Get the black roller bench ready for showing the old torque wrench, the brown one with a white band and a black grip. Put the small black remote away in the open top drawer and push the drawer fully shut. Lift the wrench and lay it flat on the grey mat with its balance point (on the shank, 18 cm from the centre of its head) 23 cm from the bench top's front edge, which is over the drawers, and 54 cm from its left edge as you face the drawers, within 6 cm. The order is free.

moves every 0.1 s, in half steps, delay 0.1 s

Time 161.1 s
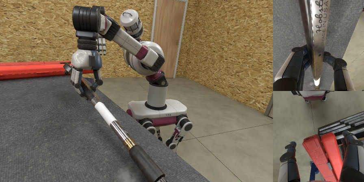C520 R440532517503600501532499405126t500425645i523574647m500574647r477574647e429482595 L461550377498600492582506556000t500507642i523497643m500494644r477495645e464496460

hold
hold
hold
L502488502498498500500
hold
hold
Li500506498m500513494r500515492
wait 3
Li500506498
hold
hold
L502490502e496506501
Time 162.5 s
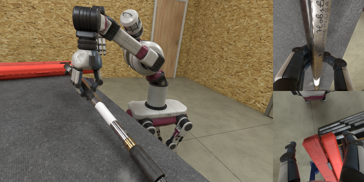C520 R440532517503600501532499405126t500425645i523574647m500574647r477574647e429482595 L462550377498600492582506557000t500507642i523497644m500494644r477495645e464496460

L502492502e494508497
L502496502500500500500e498504500
L502500502e500500500
L504500503502500500500
